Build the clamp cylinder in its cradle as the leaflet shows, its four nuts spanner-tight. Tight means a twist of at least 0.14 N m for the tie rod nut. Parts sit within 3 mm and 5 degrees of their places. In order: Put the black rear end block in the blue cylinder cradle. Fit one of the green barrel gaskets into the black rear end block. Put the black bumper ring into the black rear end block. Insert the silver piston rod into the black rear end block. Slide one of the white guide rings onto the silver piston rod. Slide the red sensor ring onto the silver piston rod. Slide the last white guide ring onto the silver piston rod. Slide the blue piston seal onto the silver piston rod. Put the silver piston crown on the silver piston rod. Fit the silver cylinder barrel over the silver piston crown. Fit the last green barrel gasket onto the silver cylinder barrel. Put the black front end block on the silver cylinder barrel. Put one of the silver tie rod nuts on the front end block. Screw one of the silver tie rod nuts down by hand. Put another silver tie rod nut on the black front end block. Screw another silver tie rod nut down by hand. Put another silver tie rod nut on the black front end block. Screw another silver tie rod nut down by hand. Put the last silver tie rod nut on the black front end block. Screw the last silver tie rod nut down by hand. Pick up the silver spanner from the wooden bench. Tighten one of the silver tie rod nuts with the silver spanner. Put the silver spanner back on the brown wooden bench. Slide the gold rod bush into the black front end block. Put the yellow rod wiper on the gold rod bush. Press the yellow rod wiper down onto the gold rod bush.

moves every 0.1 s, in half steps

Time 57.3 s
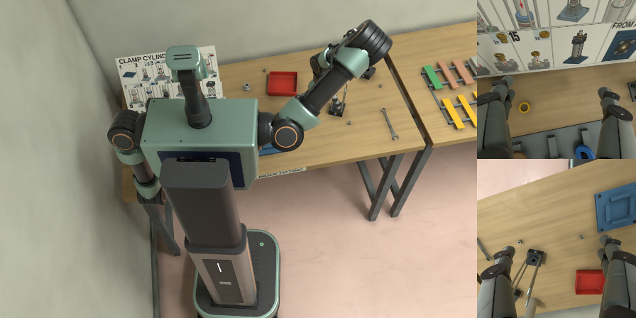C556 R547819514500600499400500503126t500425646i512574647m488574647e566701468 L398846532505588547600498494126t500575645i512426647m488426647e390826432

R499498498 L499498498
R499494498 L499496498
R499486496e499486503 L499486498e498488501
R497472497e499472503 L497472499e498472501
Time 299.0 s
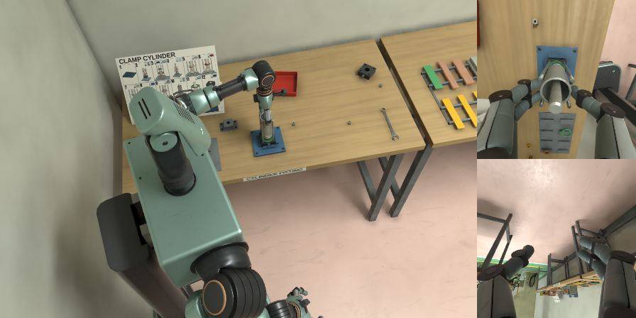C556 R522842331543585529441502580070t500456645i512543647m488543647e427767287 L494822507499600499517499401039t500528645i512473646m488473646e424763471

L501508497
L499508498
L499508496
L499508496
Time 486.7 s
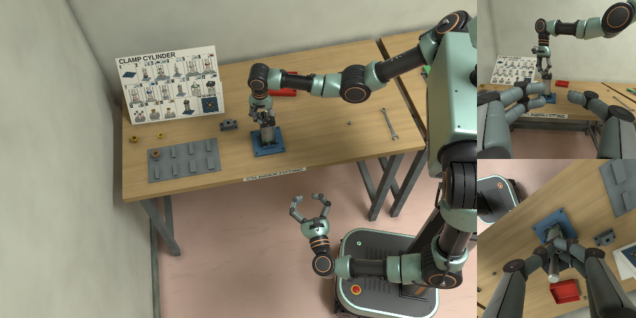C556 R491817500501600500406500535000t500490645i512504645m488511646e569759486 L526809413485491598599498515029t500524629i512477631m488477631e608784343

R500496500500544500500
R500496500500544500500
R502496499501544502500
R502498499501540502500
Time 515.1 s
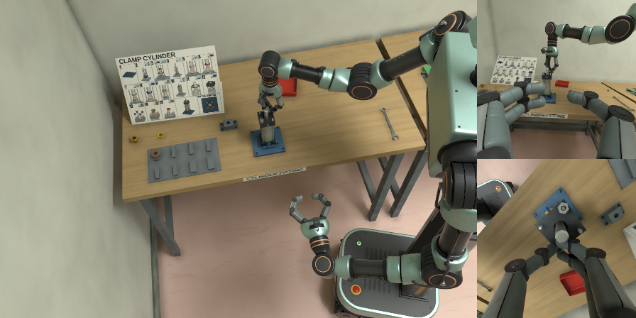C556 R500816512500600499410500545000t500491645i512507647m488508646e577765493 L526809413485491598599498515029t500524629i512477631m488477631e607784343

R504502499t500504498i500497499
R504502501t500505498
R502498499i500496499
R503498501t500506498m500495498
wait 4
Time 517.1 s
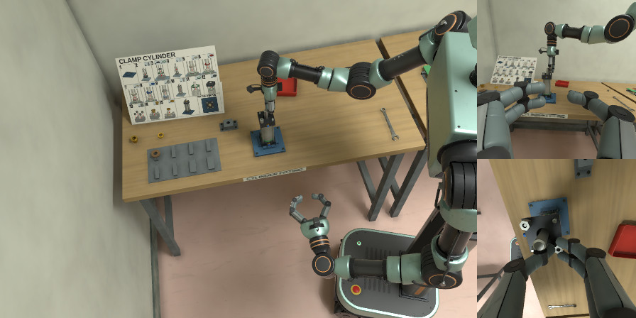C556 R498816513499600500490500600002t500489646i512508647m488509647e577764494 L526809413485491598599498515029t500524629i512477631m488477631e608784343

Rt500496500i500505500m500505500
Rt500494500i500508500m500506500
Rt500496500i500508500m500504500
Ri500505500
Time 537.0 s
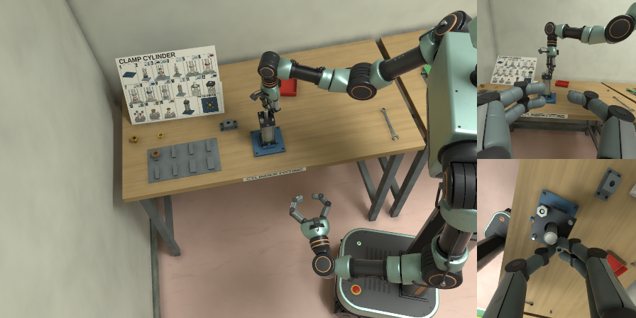C556 R499816512500600500450500587002t500491646i512509647m488511647e577765493 L526809413485491598599498515029t500524629i512477631m488477631e607784343

R499498504501580502500t500508497m500493498
R501498504500552500500t500506497i500496498m500495498
R503498501500526500500t500502499i500499499m500498499
Rt500499500i500501500m500501500
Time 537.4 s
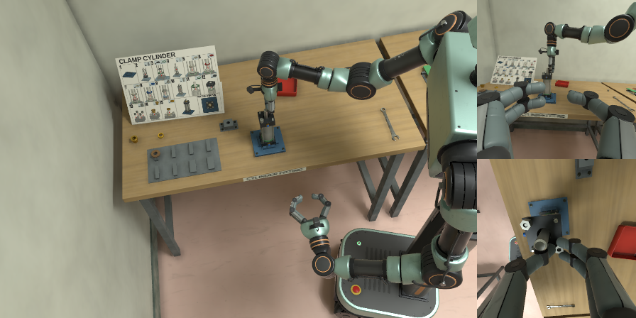C556 R499816513499600500490500599002t500490646i512508646m488510647e577764493 L526809413485491598599498515029t500524629i512477631m488477631e607784343

Rt500498500i500503500m500503500
Rt500497500i500504500m500504500
R503498501t500497499i500505500m500505500
Rt500495499i500506500
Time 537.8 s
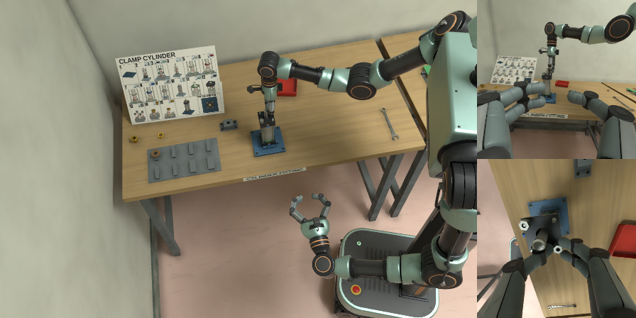C556 R499816513499600500491500600009t500487646i512512646m488514647e577764493 L526809413485491598599498515029t500524629i512477631m488477631e608784343

Rm500501500
Rt500498500i500502500
hold
R502498499500498500500
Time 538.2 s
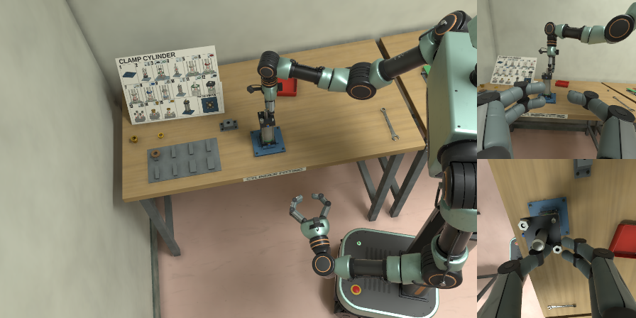C556 R499816513499600500490500600015t500483646i512516646m488515647e577764493 L526809413485491598599498515029t500524629i512477631m488477631e608784343

R502498499500484500500
R504498499500466500500
R506498498500436500500
R506498500500410500500
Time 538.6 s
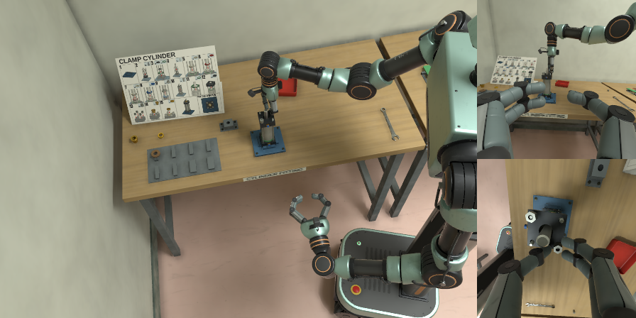C556 R499816512499600500457500590015t500483646i512515646m488515647e577765493 L526809413485491598599498515029t500524629i512477631m488477631e608784343

R506498500500398500500
R506498500500400500500
R504498501500422500500
R503498501500448500500
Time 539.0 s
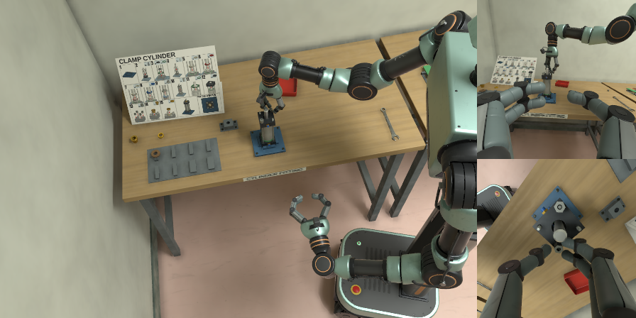C556 R500816512499600500412500548015t500483646i512515646m488515647e578765493 L526809413485491598599498515029t500524629i512477631m488477631e608784343

R503498501500474500500
hold
hold
Rt500505500i500496500m500496500
Rm500495500
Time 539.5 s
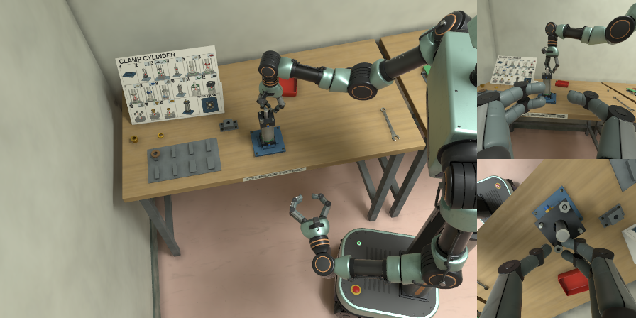C556 R501816513500600500409500541014t500484646i512515646m488515647e578765493 L526809413485491598599498515029t500524629i512477631m488477631e607784343

Rt500506500i500496500m500495500
Rt500506500i500495500m500495500
Rt500506500i500501500m500495500
Rt500500499i500501500m500494500
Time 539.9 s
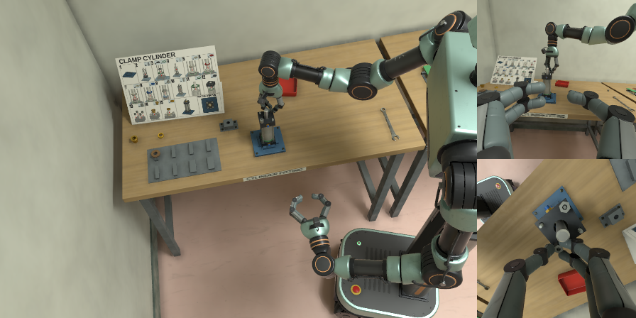C556 R501816512500600500409500542005t500489647i512512647m488510647e578765493 L526809413485491598599498515029t500524629i512477631m488477631e607784343

Rt500504498i500497499m500497499
Rt500507496i500493497m500496497
R502498499500502500500i500493498
R502498499500516500500t500508497m500496498
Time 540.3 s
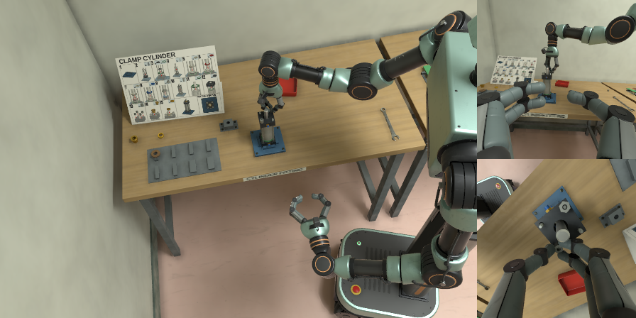C556 R501816513500600500409500542003t500490646i512511646m488509647e578765493 L526809413485491598599498515029t500524629i512477631m488477631e607784343

R501498497500534500500i500496499
R499496498500564500500
R499496498500588500500m500495498
R497496499501602502500
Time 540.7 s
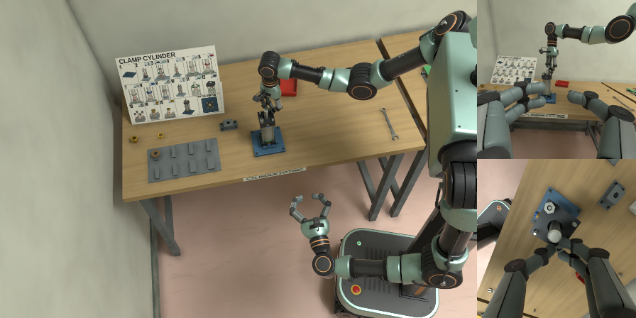C556 R500816512500600500435500576002t500490646i512511646m488509647e577765493 L526809413485491598599498515029t500524629i512477631m488477631e607784343

R497496499501602502500i500495499m500494498
R500496500500580500500t500508496i500495498m500494497
R500496500500554500500t500507497i500496498m500495498
R500496500500526500500t500502499i500499499m500498499
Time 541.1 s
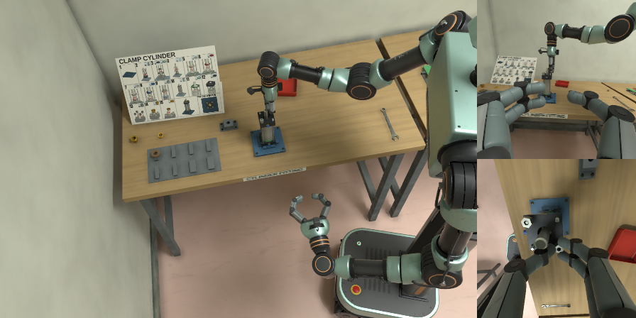C556 R499816512500600500483500599002t500491646i512510646m488509646e577764493 L526809413485491598599498515029t500524629i512477631m488477631e607784343

Rt500499500i500501500m500501500
Rt500498500i500503500m500503500
Rt500497500i500504500m500504500
Rt500496500i500505500m500504500
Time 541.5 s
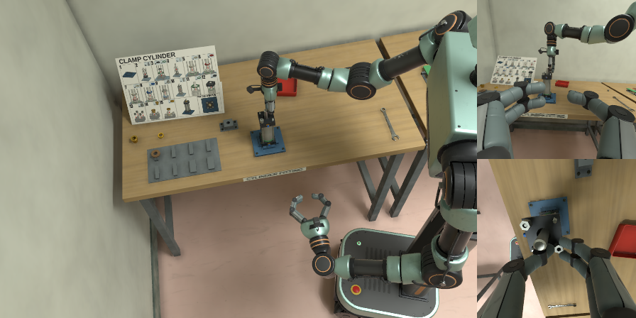C556 R499816513500600500490500600007t500488646i512513646m488512647e576764493 L526809413485491598599498515029t500524629i512477631m488477631e607784343

Ri500503500m500504500
Ri500501500
R504500501500498500500t500498500
R504500501500486500500
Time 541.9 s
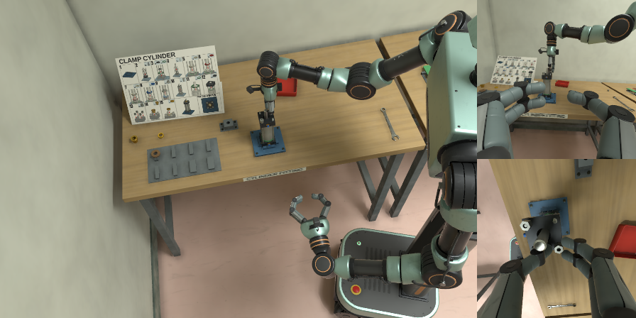C556 R498816513500600500490500599014t500485646i512515646m488515647e576764493 L526809413485491598599498515029t500524629i512477631m488477631e607784343

R504500501501466502500
R504500501501436502500
R504498501500410500500
R504498501500398500500
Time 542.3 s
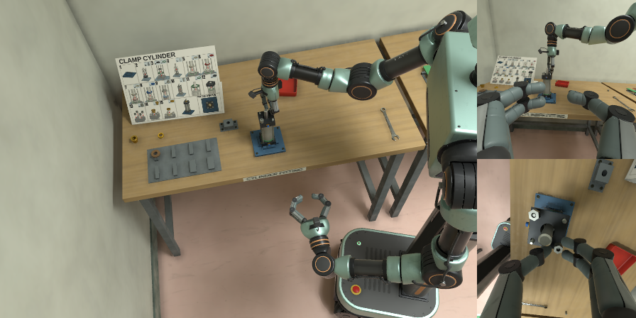C556 R499816512499600500449499586015t500484646i512515646m488515647e577765493 L526809413485491598599498515029t500524629i512477631m488477631e608784343

R506498500500400500500
R504498499500422500500
R504496499500448500500
R502498499500476500500
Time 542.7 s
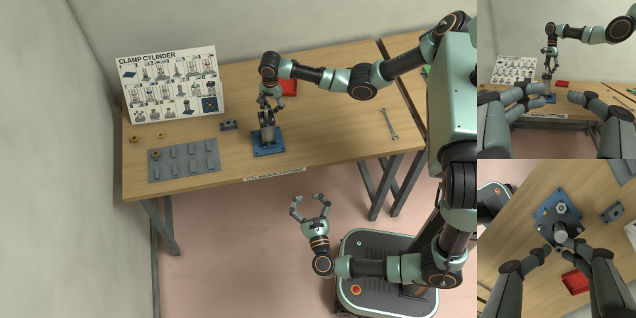C556 R500816512499600500411499545015t500484646i512515646m488515647e578765493 L526809413485491598599498515029t500524629i512477631m488477631e607784343

hold
R502498499500498500500
Rt500505500i500496500m500495500
Rt500506500
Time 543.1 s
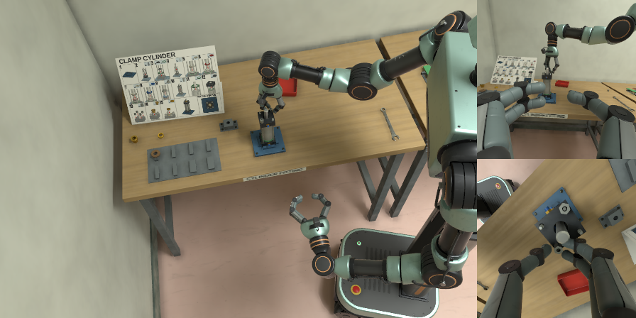C556 R500816512499600500409499541014t500484646i512515646m488515647e578765493 L526809413485491598599498515029t500524629i512477631m488477631e607784343

Rt500506500i500496500m500495500
Rt500506499i500495500
R504498499500504500500t500501499m500499499
R502498499500516500500i500495500
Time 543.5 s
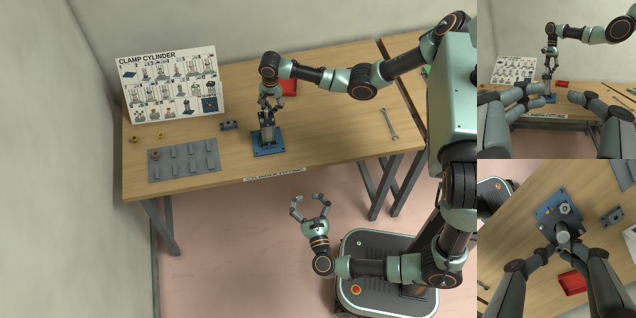C556 R501816512499600500409500542005t500489646i512510647m488512647e578765493 L526809413485491598599498515029t500524629i512477631m488477631e607784343

R500498500500534500500i500495500
R500498500500564500500t500502500i500499500
R501498497500590500500t500506498i500499499m500496499
R501498497500602500500t500508497i500499499m500495499
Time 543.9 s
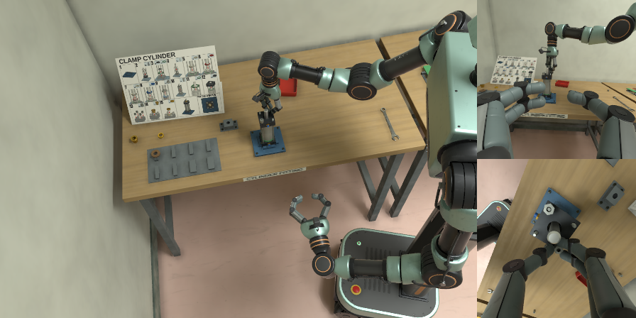C556 R500816512499600500435500576004t500489646i512507647m488512647e577765493 L526809413485491598599498515029t500524629i512477631m488477631e607784343

R500498500500602500500i500497498m500494498
R501498502500582500500t500507497i500496498m500493498
R503498501500550500500t500508496i500495497m500493497
R503498501501526502500i500495498
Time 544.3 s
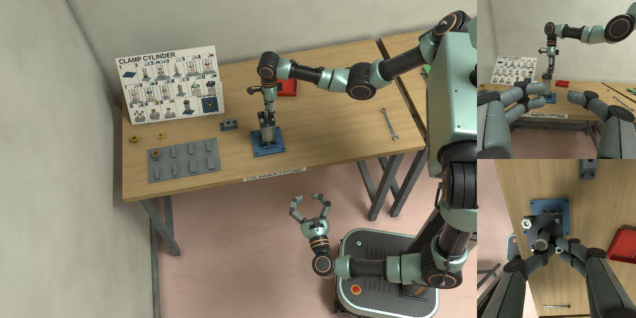C556 R499817512500600500483500599002t500490645i512507646m488511647e577764493 L526809413485491598599498515029t500524629i512477631m488477631e608784343

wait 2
Rt500507498i500497499m500495499
Rt500505498i500498499m500496499
Rt500502500i500499500m500499500
Rt500499500i500501500m500501500
Rt500498500i500502500m500502500
Rt500497499i500503499m500503499
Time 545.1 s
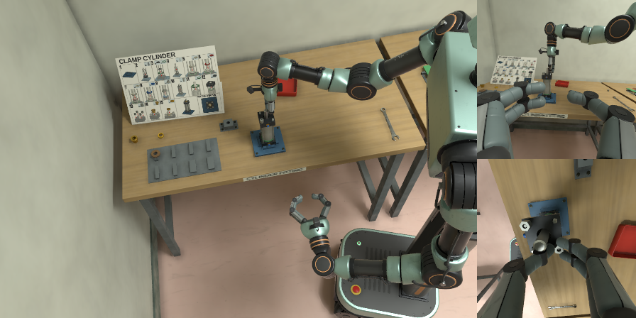C556 R498816513499600500491500600005t500488646i512508646m488512647e577765493 L526809413485491598599498515029t500524629i512477631m488477631e608784343

Rt500497500i500504500m500504500
Rt500497500i500504500m500503500
Rm500501500
R504498499500498500500i500502500
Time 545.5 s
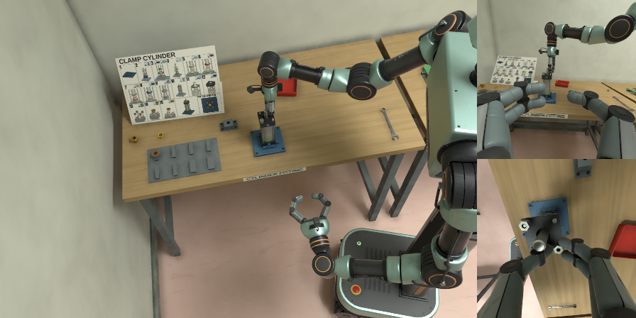C556 R499817513499600500491500600011t500485646i512512646m488515646e577765493 L526809413485491598599498515029t500524629i512477631m488477631e608784343

R504498499500484500500m500499500
R502498499500466500500
R503498501500436500500i500499500
R504498501500410500500i500501500
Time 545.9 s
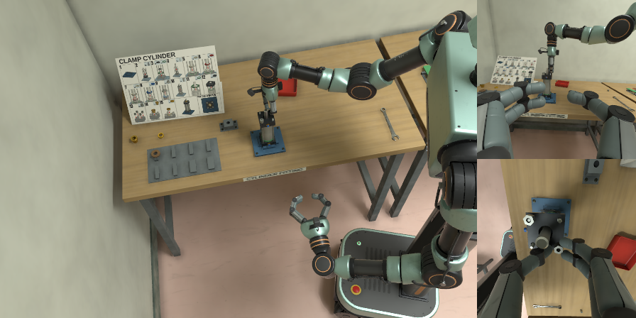C556 R499817512499600500473500596012t500485646i512513646m488514646e577765493 L526809413485491598599498515029t500524629i512477631m488477631e608784343

R506498500500398500500
R506498500500400500500t500499500i500502501m500501500
R504498501500422500500
R504498499500448500500
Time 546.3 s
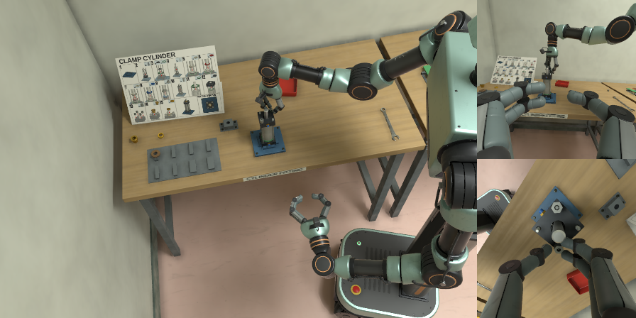C556 R500817512499600500415500552013t500484646i512514646m488515646e578765493 L526809413485491598599498515029t500524629i512477631m488477631e608784343

R504498499500472500500
hold
hold
Rt500505500i500495500m500496500
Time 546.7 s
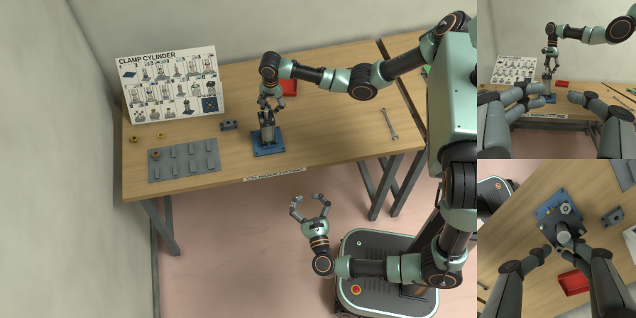C556 R501817512499600500409500541014t500484646i512515647m488515646e578765493 L526809413485491598599498515029t500524629i512477631m488477631e607784343

Rm500495500
Rt500505500i500494500
Rt500505500i500494500m500500499
Rt500505500i500494500m500501500
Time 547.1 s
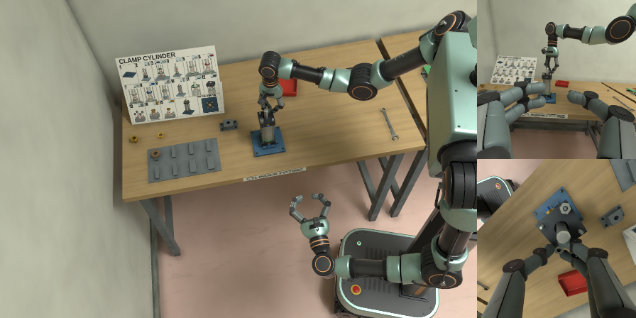C556 R501817512499600500409500541005t500489646i512509647m488512647e578765493 L526809413485491598599498515029t500524629i512477631m488477631e607784343

Rt500502499i500498499m500498499
Rt500504497i500497498m500494498
Rt500505497m500492498
R502498499500502500500t500506497i500496498
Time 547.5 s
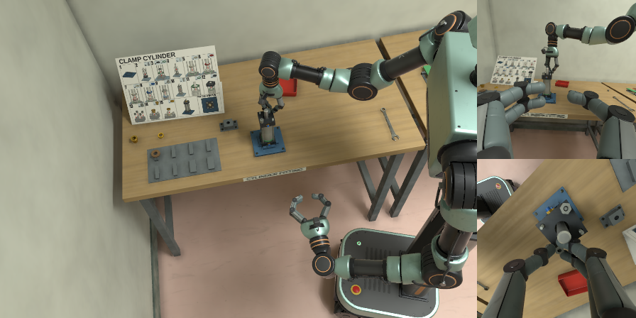C556 R501817512499600500409500541003t500490645i512508647m488512646e578765493 L526809413485491598599498515029t500524629i512477631m488477631e608784343

R502496499500516500500
R502496499500534500500
R502496499500564500500
R500496500500592500500
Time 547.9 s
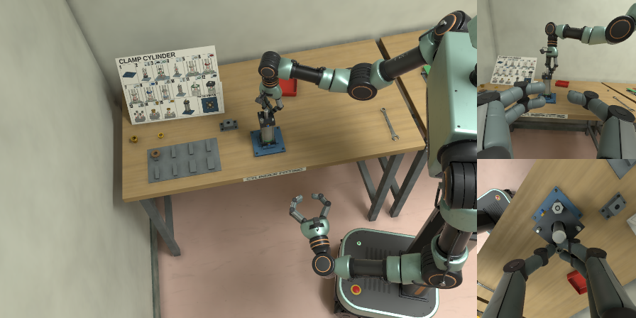C556 R500817512500600500422500563002t500490645i512507646m488511647e578765493 L526809413485491598599498515029t500524629i512477631m488477631e608784343

R500496500500604500500i500496498
R502496499500600500500
R503496501501578502500t500507497m500494498
R503496501501552502500t500504498i500498499m500496498
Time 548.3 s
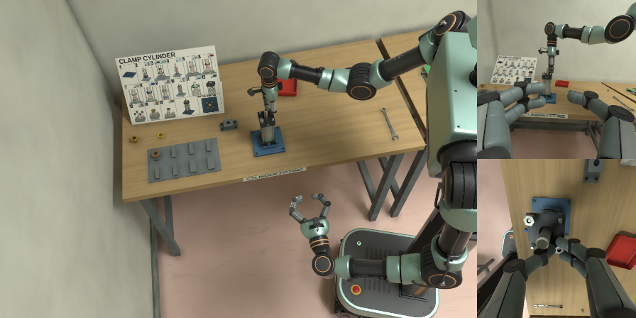C556 R499817512499600500479500598002t500490645i512507646m488511647e577765493 L526809413485491598599498515029t500524629i512477631m488477631e608784343

R504496501500524500500t500501500i500499500m500499500
R504496501500508500500t500499500i500501500m500501500
Rt500498500i500502500m500502500
Rt500497500i500504500m500504500
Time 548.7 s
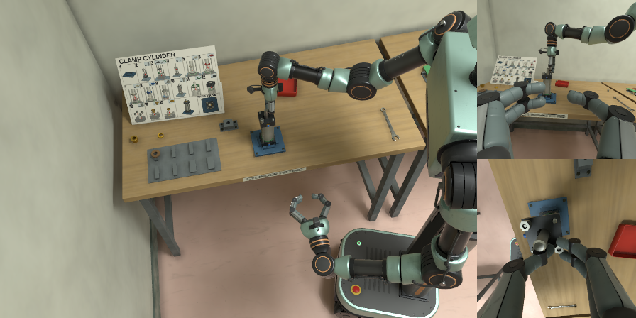C556 R499817513499600500491500600005t500488646i512508646m488512647e577765493 L526809413485491598599498515029t500524629i512477631m488477631e608784343

Rt500496500i500505500m500504500
hold
Ri500504500m500501500
R504498501500498500500
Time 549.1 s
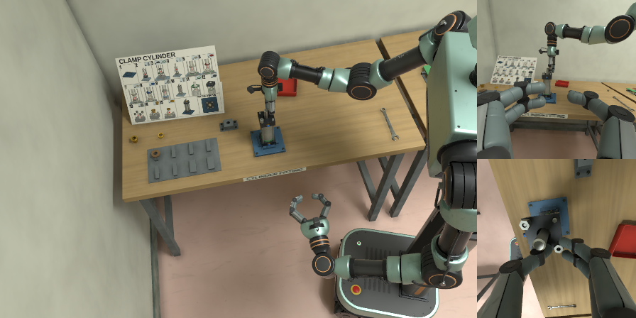C556 R499816513499600500490500600013t500485646i512513646m488516647e577765493 L526809413485491598599498515029t500524629i512477631m488477631e608784343

R504498499500484500500
R502498499500466500500
R502498499500436500500i500499500
R502498499500410500500
